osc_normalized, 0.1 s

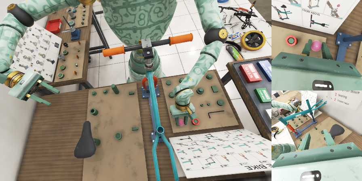R 513 -414 363, 43 75 -50, 87 -49 0, 45. L 629 138 61, 51 0 -86, 1 -100 0, 34. Base. Camera 746 -36 787, -44 -7 -90, 10 99 -13

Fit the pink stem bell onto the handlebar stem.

[0.000, 0.000, 0.000, 0.000, 0.000, 0.000, 0.17, 0.001, 0.000, 0.010, 0.000, 0.000, 0.000, 0.97, 0.000, 0.000, 0.000]
